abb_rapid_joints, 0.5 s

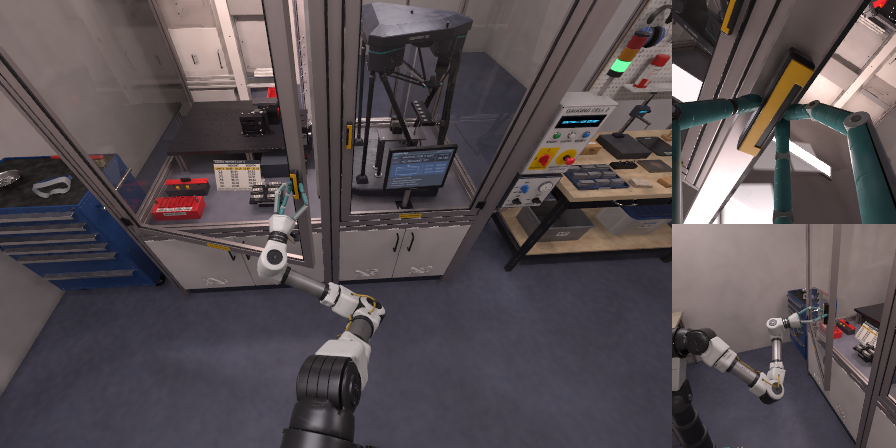R joints -20 43 36 119 -45 -80 -23, 267 -804 633, 5 -98 17, 100 5 0, 12, tips 0 -31 197, 3 0 198, -3 0 198. Torso joints 491. Base. Head -80 49. Camera -16 -90 1293, 11 -64 -76, -99 -17 0
MoveAbsJ [-20.3,42.5,36.1,119.1,-44.7,-80.1,-23.4], vmax, fine, tool0;
g_MoveTo 11.7;
Set_thumb [0.0,-30.6,197.3];
Set_index [3.4,-0.3,198.2];
Set_middle [-2.7,-0.1,198.1];
Set_torso [491.1];
Set_base [0.0,0.0,0.0];
Set_head [-80.2,48.8];

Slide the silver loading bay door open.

MoveAbsJ [-7.0,41.8,13.5,128.2,-58.6,-101.1,-32.6], vmax, fine, tool0;
g_MoveTo 58.1;
Set_thumb [0.0,6.5,184.1];
Set_index [-42.9,-24.9,165.9];
Set_middle [42.6,-25.0,166.0];
Set_base [-0.1,0.1,0.0];
Set_head [-80.0,48.8];
